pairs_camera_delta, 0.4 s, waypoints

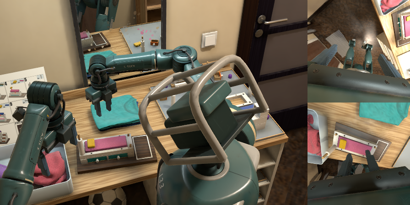R -192 30 1476, 1 76 65, 74 -45 51, 36. L -249 141 1023, 2 76 65, 45 -59 67, 110. Base. Camera 1205, -1 -76 -65

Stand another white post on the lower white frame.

R: position x=+110 y=-51 z=+85 rotation rx=+0.1 ry=-1.3 rz=-1.4 | L: position x=+0 y=+0 z=+0 | base forward=+0 left=+0 turn_left=+0.0
